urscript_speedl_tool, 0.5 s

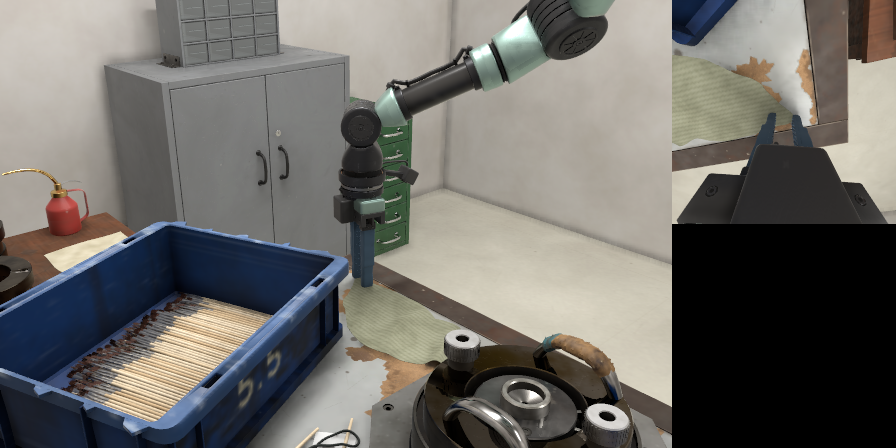R 34 479 924, 0 100 -1, -38 1 93, 23. Camera 1276, -1 39 92, 100 2 0

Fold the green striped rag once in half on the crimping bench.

speedl(in_tool([-0.001, 0.002, 0.016, 0.00, 0.00, 0.00]), a=5)
rq_move(213)
